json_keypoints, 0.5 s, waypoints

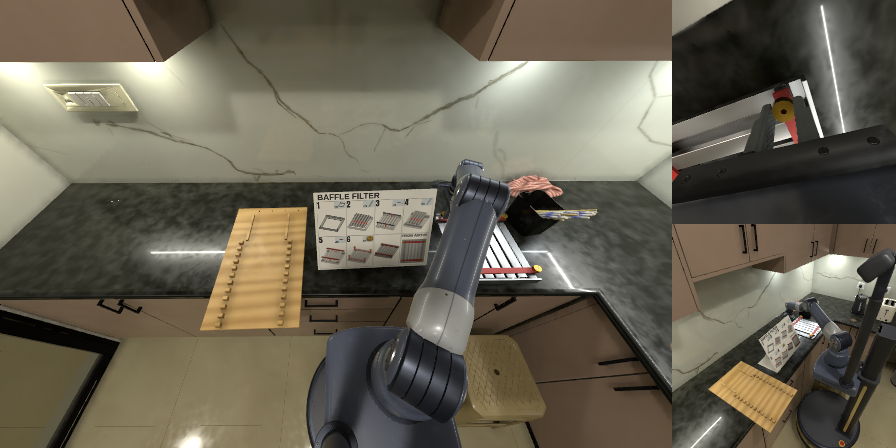R 642 -309 70, 0 0 -100, 100 -6 0, 24. Base. Head 0 52. Camera 18 152 786, 62 0 -78, 0 -100 0
{"arm": {"points": [642.2, -308.3, 190.3, 620.0, -307.3, 70.4, 664.1, -309.8, 70.3]}, "base": [0.0, 0.0, 0.000], "head": [0.000, 0.899]}

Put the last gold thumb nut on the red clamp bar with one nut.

{"arm": {"points": [642.1, -308.8, 181.9, 631.9, -308.5, 61.9, 652.1, -309.6, 61.9]}, "base": [0.0, -0.1, 0.000], "head": [-0.001, 0.898]}
